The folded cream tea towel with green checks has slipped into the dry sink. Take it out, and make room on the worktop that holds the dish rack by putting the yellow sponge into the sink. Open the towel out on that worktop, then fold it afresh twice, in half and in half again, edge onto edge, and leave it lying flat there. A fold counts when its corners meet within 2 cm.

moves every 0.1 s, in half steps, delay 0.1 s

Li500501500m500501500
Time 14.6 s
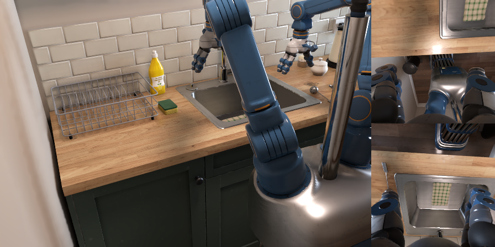C529 R608617582500600500408500461115t500428616i515570617m485570617e642543515 L521595540500600500592500539115t500572616i515429617m485429617e523540462

R498502501500504500500t500505500i500494500m500494500 L497504505t500495500i500506500m500506500
R495506503500508500500t500511500i500488500m500488500 L488512516501500502500t500488500i500512500m500512500
R490512508500516500500t500511500 L478526532505498505500t500488500i500512500m500512500
R483518512500526500500t500510499i500490499m500490499 L466538547506498508500t500489499i500511499m500511499
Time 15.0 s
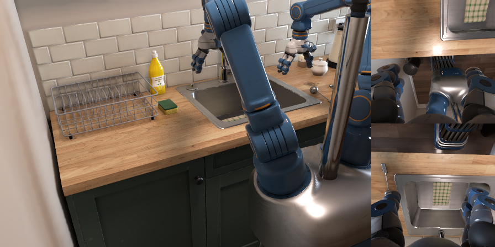C529 R607618582500600500406500466105t500435617i515563618m485563618e642543516 L519597542499600501592501539106t500565617i515437618m485437618e522540464

R480522516500530500500t500510499i500490499m500490499 L459546558508498508500t500490499i500511499m500511499
R479524520500532500500t500511500i500489500m500489500 L456548563510498509500t500496500i500499500m500499500
R477524517500534500500t500511500i500490500m500490500 L453550565510500511500t500493501i500505501m500505501
R478524515500536500500t500506500i500495500m500495500 L453550565510500511500t500498500i500503500m500503500
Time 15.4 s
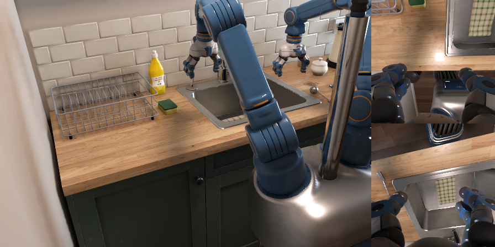C529 R602624587500600500400500492080t500448616i515550617m485550617e636545522 L508609557491599508591505540088t500555616i515445618m485445618e521545477

R479524518502536500500t500501500i500498500m500498500 L453550565510498511500t500496500i500504500m500504500
R479524518502534500500t500501500i500499500m500499500 L453550565510498509500t500497499i500503499m500503499
R478524515500534500500t500508500i500493500m500493500 L455552565510498509500t500495500i500503500m500503500
R477524517500534500500t500502500i500498500m500498500 L453552565510498511500t500488500i500510500m500510500
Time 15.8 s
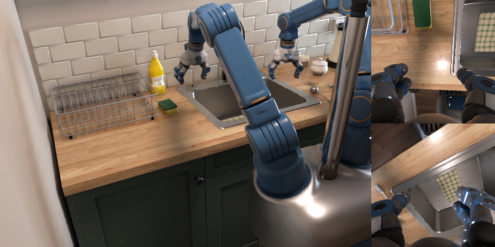C529 R597629591500600500402500520073t500451616i515547617m485547617e631548526 L498621572485598514590508542079t500551616i515450617m485450617e519553489

R477524517500534500500t500504500i500496500m500496500 L453550565512498511500t500497500i500502500m500502500
R477524517500534500500t500499500i500501500m500501500 L453550565512498511500t500502500
R478524515500534500500 L456548563510498511500i500497500m500497500
R478524515500534500500 L456546561510498509500
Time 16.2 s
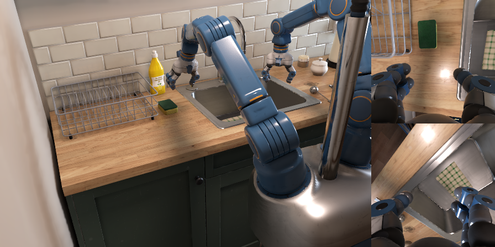C529 R592635595500600500411500545069t500454616i515545617m485545617e625552531 L488632586477595520589512544074t500548616i515452617m485452617e518565502

R479524518502534500500 L465538549509500506500
R479522518502534500500 L475526533505500505500
R480522516500534500500 L487512518
R478524515500534500500 L497504505503500503500
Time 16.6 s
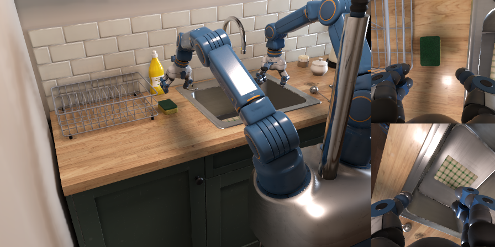C529 R587640599500600500426500567070t500453616i515546617m485546617e618556535 L482638595473593524588514545077t500550616i515451618m485451618e517574508

R478524515500534500500
R478524515502534500500
R477524517502534500500
R479526518500532500500
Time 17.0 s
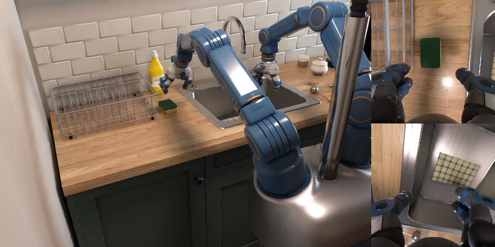C529 R582646602501600500447500585070t500453616i515546617m485546617e612561538 L482639595473593525588514545077t500550616i515451618m485451618e517573508

R481536520501528502500 L500498500
R482550524503522503500
R484568525505514503500
R488584526508506502500
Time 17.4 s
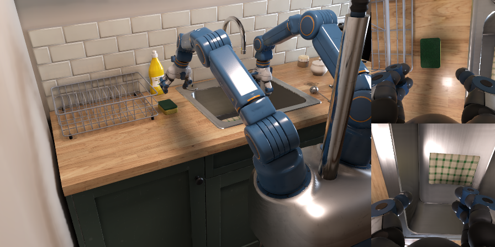C529 R577657608499600502462498593070t500453616i515546617m485546617e607569543 L482638595473593525588514545077t500550616i515451618m485451618e517573508

R491594520508500502500
R495598511
R500598502503500503500
R500594500
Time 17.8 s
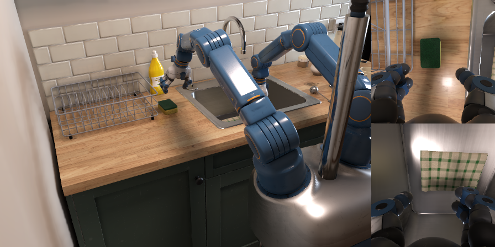C529 R576679611498600505463494593070t500453616i515546617m485546617e603582549 L482638595473593525588514545077t500550616i515451618m485451618e517573508

R500576498
R502552499
R500526498
R500508500502500500500
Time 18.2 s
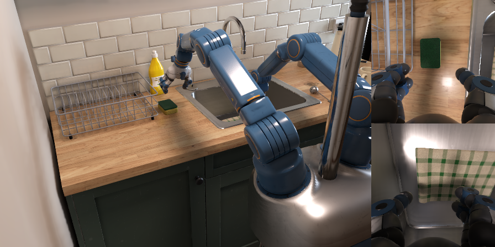C529 R576692611497600506463494593070t500453616i515546617m485546617e602589552 L482638595473593525588514545077t500550616i515451618m485451618e517573508

hold
R500500498
hold
R500504498
R500512498
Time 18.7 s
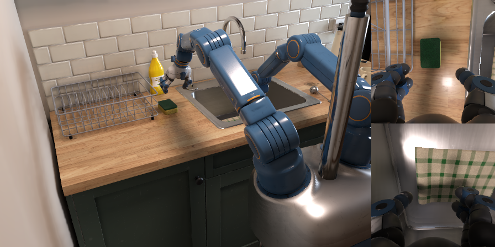C529 R576693611497600506463493593070t500453616i515546617m485546617e602589552 L482638595473593525588514545077t500550616i515451618m485451618e517573508

R499526498
R497540497
R495548497
R495550495
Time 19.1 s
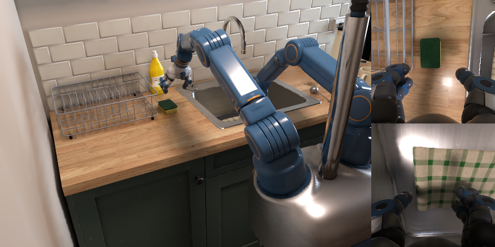C529 R575701610498600506463493593070t500453616i515546617m485546617e601596554 L482638595473593525588514545077t500550616i515451618m485451618e517573508

R497540495
R499528498
R498514500
hold
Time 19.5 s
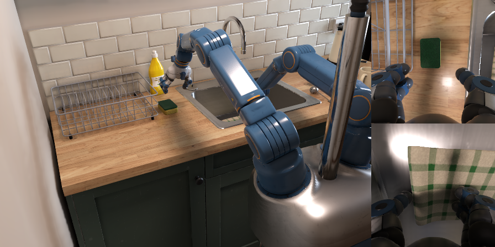C529 R575707610498600506463493593070t500453616i515546617m485546617e600601555 L482638595473593525588514545077t500550616i515451618m485451618e517573508

hold
Ri500499500m500499500
Rt500506500i500494500m500494500
R500506500502502500500t500512500i500488500m500488500
R500506502i500488500m500488500
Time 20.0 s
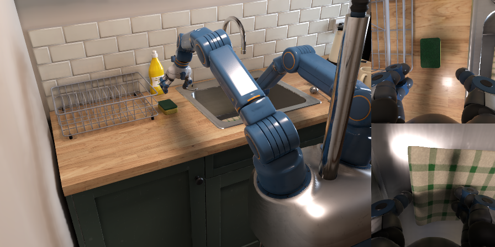C529 R575707610498600506463494593065t500455616i515542618m485542618e600601555 L482638595473593525588514545077t500550616i515451618m485451618e517573508

R497506503t500512500i500488500m500488500
R499508504503500503500t500512500i500488500m500488500
R499508504t500512500i500494500m500494500
R499508504504500501500t500505500i500494500m500494500
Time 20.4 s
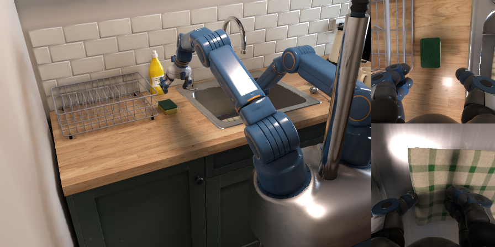C529 R575707610497600506463493593041t500466616i515530618m485530618e600601555 L482638594473593525588514545077t500550616i515451618m485451618e517573508

R499510504t500506500i500496500m500496500
R499510504t500502499i500497499m500497499
R499510504t500506498i500495498m500495498
Rt500510496i500492497m500492497
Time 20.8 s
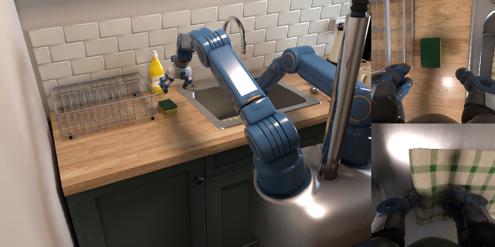C529 R574707611497600507463493593034t500470615i515526617m485526617e600602555 L482638594473593525588514545077t500550616i515451618m485451618e517573508

R499508504504500501500t500510496
R500506502t500507498
hold
Rt500501501
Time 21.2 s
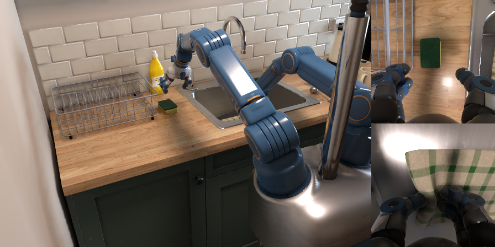C529 R574708611497600508463491593019t500478612i515520615m485520615e599602555 L482638595473593525588514545077t500550616i515451618m485451618e517573508

Rt500502500i500497499m500497499
Rt500507498i500493498m500494498
Rt500508496i500493497m500493497
R500500498502500500500t500508497i500493498m500493498
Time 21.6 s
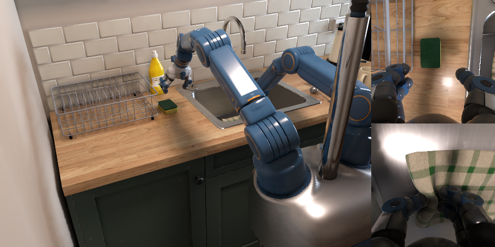C529 R574708611497600508463491593011t500482612i515516614m485516614e599602555 L482638595473593525588514545077t500550616i515451618m485451618e517573508

Ri500495498m500494498
hold
R500500500502500500500t500504498i500495498m500496498
Rm500496499
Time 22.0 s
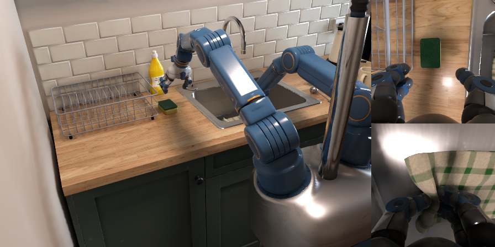C529 R574708611497599509464490593006t500485611i515514613m485513613e599601555 L482638595473593525588514545077t500550616i515451618m485451618e517573508

Rt500504499
hold
Rt500505498m500496498
Ri500495499
R500496500m500495498
R500486500t500505498
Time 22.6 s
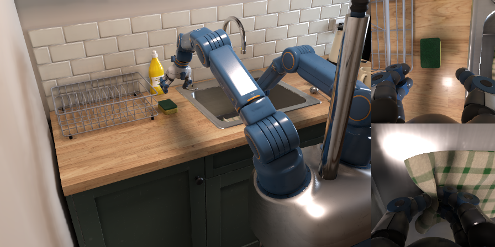C529 R574708611496599510464489593003t500486611i515512614m485512614e599600554 L482638595473593525588514545077t500550616i515451618m485451618e517573508

R500472502498500500500t500505497i500495498
R499454506t500506497
R498438510498500500500i500495498m500495498
R498430508
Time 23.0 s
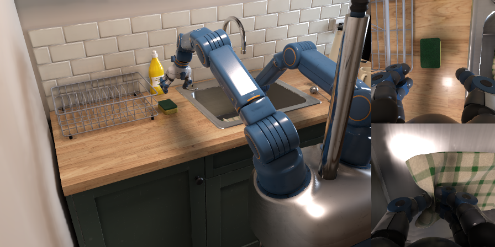C529 R574698612497600509464491593001t500487612i515510614m485511614e600595553 L482638595473593525588514545077t500550616i515451618m485451618e517573508

R498422510496500499500t500506496i500495497
R501412513494500499500t500507496
R503404515494500499500i500495497m500495497
R504400515495500497500
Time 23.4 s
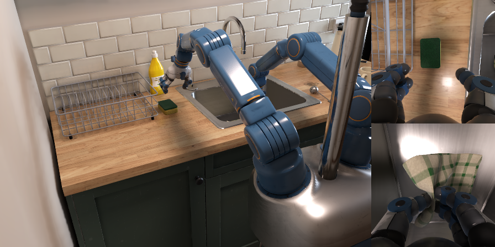C529 R574679615498600506463494593001t500487612i515510614m485511614e603586551 L482638595473593525588514545077t500550616i515451618m485451618e517573508

R504398515493500496500m500494497
R505398514492500498500
R512400509494500499500
R523402499
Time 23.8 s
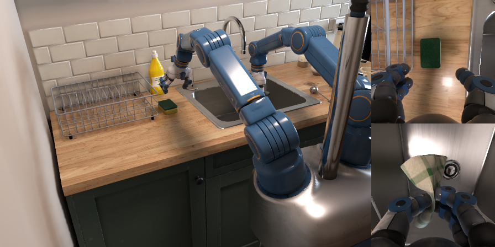C529 R576656618499600501463499593001t500487612i515510614m485510614e605580549 L482639595473593525588514545077t500550616i515451618m485451618e517573508

R531402491498498500500
R537404484t500508495
R542406481
R542406479e522450468
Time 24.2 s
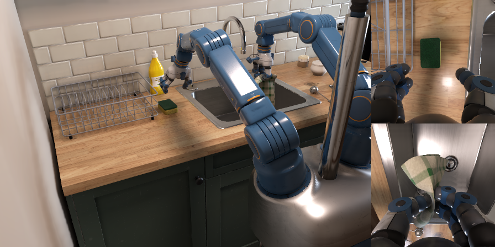C529 R582637616499600500462500593001t500487612i515510614m485510614e610572546 L482638595473593525588514545077t500550616i515451618m485451618e517573508

R542406479i500494497e522456470
R542406479
R542408481500498498500
R539414483
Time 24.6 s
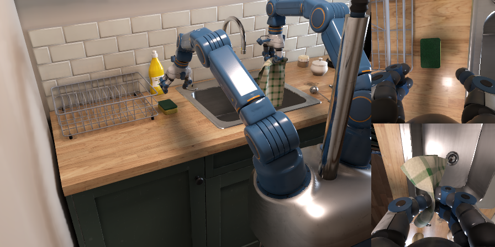C529 R593614611500600501462499592001t500487612i515510614m485510615e617559537 L482638595473593525588514545077t500550616i515451618m485451618e517573508

R532428485m500494496
R523448489
R514472495
R505490497
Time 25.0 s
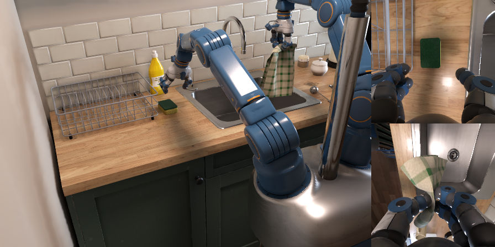C529 R598602609500600501462499592001t500487613i515510614m485510614e620556535 L482638595473593525588514545077t500550616i515451618m485451618e517573508

R500498498
hold
hold
hold
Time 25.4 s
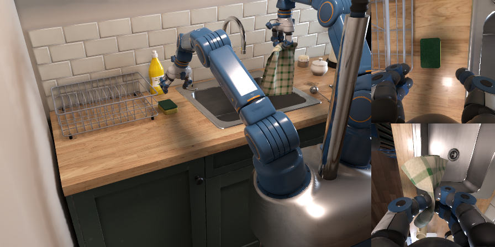C529 R598602609500600500462500592001t500487613i515510614m485510614e620556535 L482638595473593525588514545077t500550616i515451618m485451618e517573508

hold
hold
hold
hold
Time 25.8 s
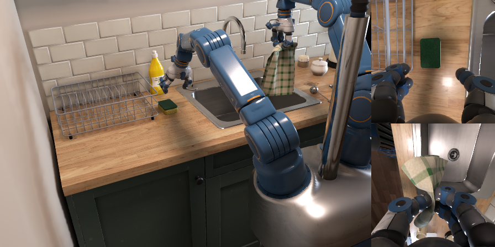C529 R598602609500600500462500592001t500487613i515510614m485510614e620556535 L482638595473593525588514545077t500550616i515451618m485451618e517573508

L497510503
L492524508500500502500
L486538513501500504500
L482548516501502506500
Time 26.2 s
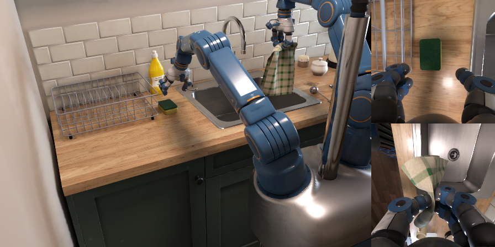C529 R598602609500600500462500592001t500487613i515510614m485510614e620556535 L480643597471592525588515545077t500550616i515451618m485451618e517577510

L480552516501502506500
L480550516502500507500
L480544514502500507500
L479538511
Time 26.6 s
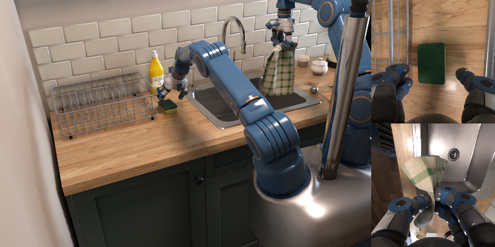C529 R598602609500600500462500592001t500487613i515510614m485510614e620556535 L476654600467591526588519545077t500550616i515451618m485451618e516584514

L482534506501500502500
L486532505501500502500
L493524502
L496516499
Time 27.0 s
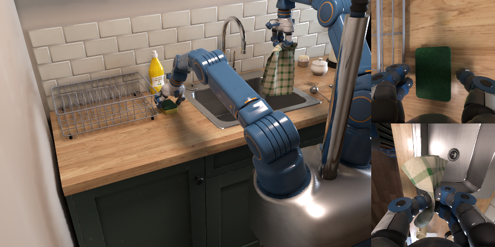C529 R598602609500600500462500592001t500487613i515510614m485510614e620556535 L473662602466590526587520544076t500550616i515452618m485451618e516592517

L498508500
hold
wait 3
L498502500502500499500t500497500i500503500m500503500
L500502500503500497500t500491500i500508500m500509500
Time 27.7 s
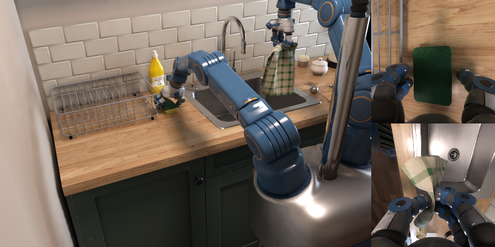C529 R598602609500600500462500592001t500487613i515510614m485510614e620556535 L473663602466590527587520545076t500550616i515452618m485451618e515592517

L500502500501502494500t500488500i500511500m500512500
L502502499501502494500t500496500i500503500m500503500
L504502499503500495500t500490499i500508499m500508499
L504500501503500495500t500484496i500513497m500513497
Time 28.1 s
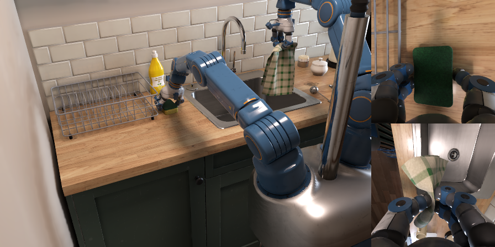C529 R598602609500600500462500592001t500487613i515510614m485510614e620556535 L473663602469591529588516544062t500543616i515458618m485458618e514592516

L504502501501502494500t500483495i500515497m500514497
L502502500501502496500t500485496i500514497m500513497
Lt500491498i500509499m500509499
Lt500496500i500505500m500506500
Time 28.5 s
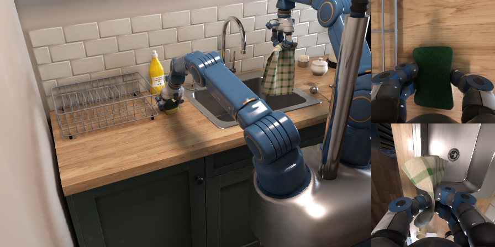C529 R598602609500600500462500592001t500487613i515510614m485510614e620556535 L473664602472591530589513544043t500532614i515468616m485466616e513593516

Lt500499500i500502500m500504500
Lt500499500i500501500
Lt500499500i500501500m500503500
Lt500500501m500502500
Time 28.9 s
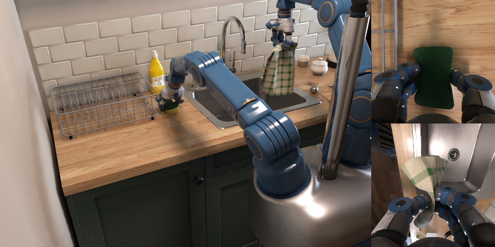C529 R598602609500600500462500592001t500487613i515510614m485510614e620556535 L473663602472591530589512544042t500533615i515469616m485467617e513592516

Li500500501
Lt500499500m500502500
L502496499t500499500
L506488499m500502500
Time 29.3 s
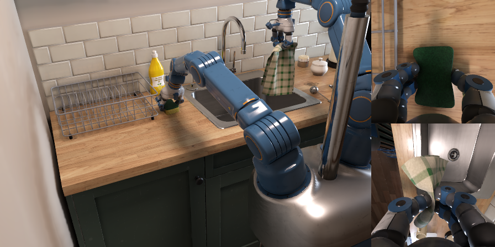C529 R598602609500600500462500592001t500487613i515510614m485510614e620556535 L473663602472591530589513544046t500535616i515467618m485466618e513592515

L518474500
L533460500i500501499e506466491
L553456501500500498500m500502499e516458492
L575464504e533458498
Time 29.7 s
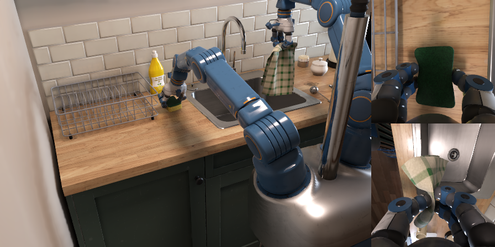C529 R598602609500600500462500592001t500487613i515510614m485510614e620556535 L479657602473591530589512544048t500536616i515467618m485465618e515585514

L591472508498502500500
L599478510
L602486513498502500500t500498499
L603498515
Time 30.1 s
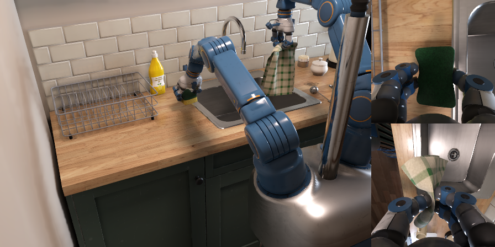C529 R598602609500600500462500592001t500487613i515510614m485510614e620556535 L499651604474592530590512542048t500536616i515466617m485465618e526578515

L603508517498502500500
L602512519
L601518518
L597524517500502500500
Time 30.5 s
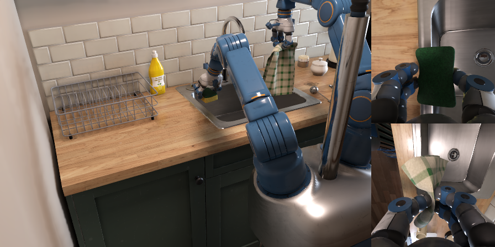C529 R598602609500600500462500592001t500487613i515510614m485510614e620556535 L522653608474592529590512541049t500537616i515466617m485465618e539580519

L579538513
L553560509
L532582504
L518596500e508550516
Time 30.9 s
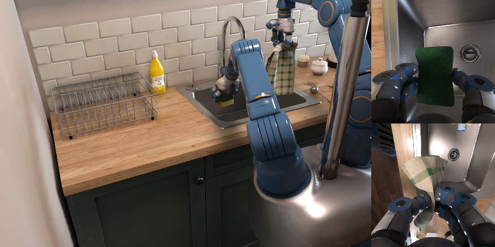C529 R598602609500600500462500592001t500487613i515510614m485510614e620556535 L538665611474592529591513541049t500537616i515466617m485465618e547588524

L509600498e502556517
L505600497
L500594498
L500588498
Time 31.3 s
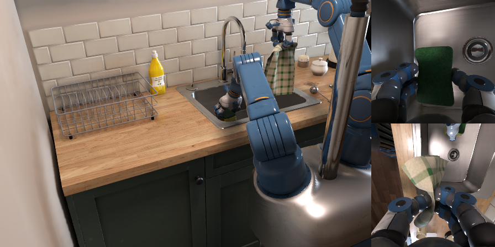C529 R598602609500600500462500592001t500487613i515510614m485510614e620556535 L540685611474592529591512541049t500537616i515466617m485465618e548599527

L500576498
L500560500
L500544500
L500528498
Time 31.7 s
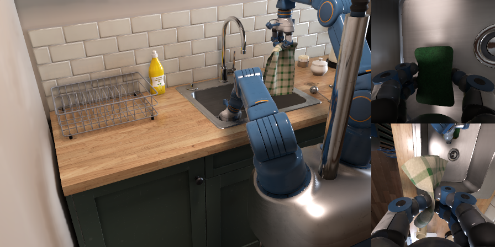C529 R598602609500600500462500592001t500487613i515510614m485510614e620556535 L540703611474592529591512541049t500537616i515466617m485465618e549614529

L500512498
L500504500
hold
hold
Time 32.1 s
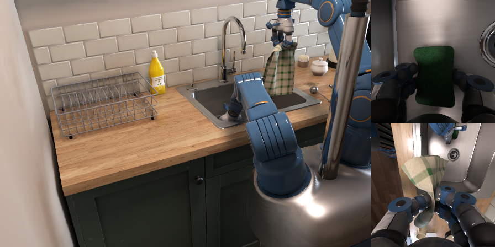C529 R598602609500600500462500592001t500487613i515510614m485510614e620556535 L540706611474592529591512541049t500537616i515466617m485465617e549616529

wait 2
Lm500502500
Lt500500501i500499500m500499500
Lt500507500i500492500m500493500
Lt500512500i500486500m500488500
Lt500512499i500486500m500488500
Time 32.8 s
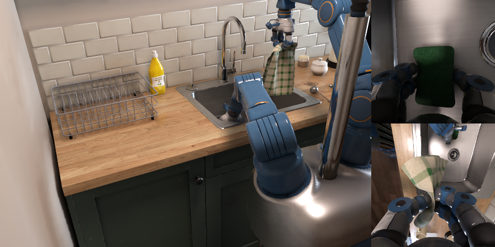C529 R598602609500600500462500592001t500487613i515510614m485510614e620556535 L540706611474592529591512541056t500541617i515463617m485462618e549616529

Lt500510499i500488500m500489500
Lt500505500i500494500m500494500
Lt500502500i500498500m500498500
hold
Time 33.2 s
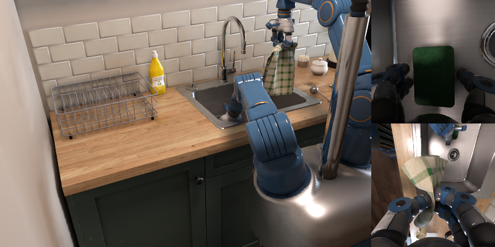C529 R598602609500600500462500592001t500487613i515510614m485510614e620556535 L540706611474592529591512541077t500551616i515451617m485451618e549616529

hold
hold
L500498498
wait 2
L500484498t500499500i500501500m500501500
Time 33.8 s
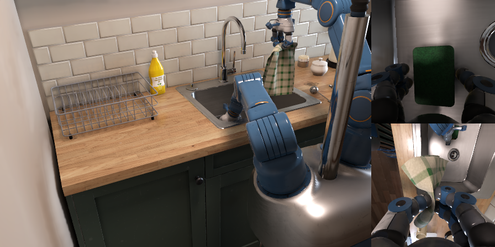C529 R598602609500600500462500592001t500487613i515510614m485510614e620556535 L540706611474592529591512541077t500551616i515451617m485451618e549616529

L500464498500500498500t500495500i500505500m500504500
L503434497
L504412493499500498500m500504500
L504400491499500498500t500497500i500503500
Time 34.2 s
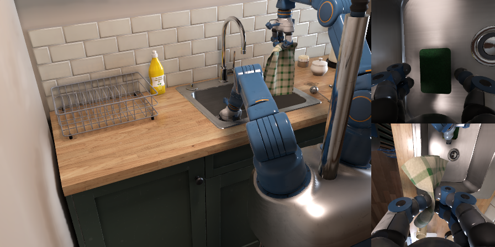C529 R598602609500600500462500592001t500487613i515510614m485510614e620556535 L540693610476592530591511540070t500547616i515455617m485454618e548603527

L504398491499500498500e484422480
L502396492499500498500t500497500i500503500m500503500
L498396489497500497500t500499500i500501500m500501500
L496404481497500495500
